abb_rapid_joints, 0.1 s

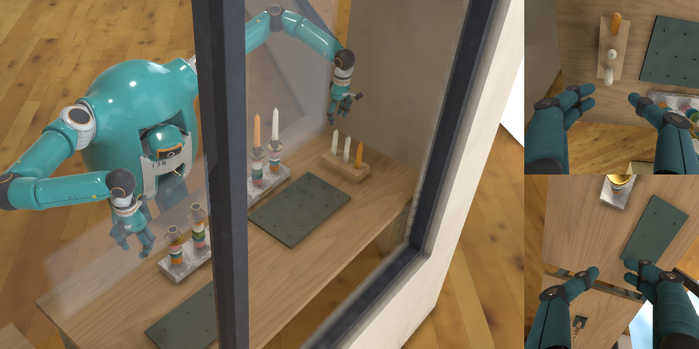R joints 78 79 -49 106 99 -102 17, 432 -312 272, 0 0 -100, 87 50 0, 35, tips 0 -27 146, 12 25 146, -12 25 147. L joints 67 111 -70 92 -71 79 -83, 346 586 221, 0 0 -100, 17 -99 0, 47, tips 0 33 145, 12 -31 146, -12 -31 146. Torso joints 479. Base. Camera 1395 -740 1432, -55 50 -67, 67 74 1
T_ROB_R: MoveAbsJ [77.9,78.9,-49.3,106.3,98.9,-101.7,16.9], vmax, fine, tool0;
T_ROB_R: g_MoveTo 34.6;
T_ROB_R: Set_thumb [0.0,-26.6,145.8];
T_ROB_R: Set_index [11.5,25.2,146.5];
T_ROB_R: Set_middle [-11.5,25.0,146.6];
T_ROB_L: MoveAbsJ [67.4,111.3,-69.9,92.2,-70.7,79.1,-82.5], vmax, fine, tool0;
T_ROB_L: g_MoveTo 46.6;
T_ROB_L: Set_thumb [0.0,32.5,144.9];
T_ROB_L: Set_index [11.5,-31.2,146.4];
T_ROB_L: Set_middle [-11.5,-31.2,146.4];
Set_torso [478.6];
Set_base [0.0,0.0,0.0];

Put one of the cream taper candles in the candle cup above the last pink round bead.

T_ROB_R: g_MoveTo 34.9;
T_ROB_R: Set_thumb [0.0,-26.9,145.7];
T_ROB_R: Set_index [11.5,25.6,146.4];
T_ROB_R: Set_middle [-11.5,25.6,146.6];
T_ROB_L: MoveAbsJ [65.2,111.1,-71.5,91.8,-70.6,75.4,-84.0], vmax, fine, tool0;
T_ROB_L: g_MoveTo 49.6;
T_ROB_L: Set_thumb [0.0,33.9,145.1];
T_ROB_L: Set_index [11.5,-32.9,146.6];
T_ROB_L: Set_middle [-11.5,-32.9,146.6];
Set_base [0.0,-0.2,0.0];
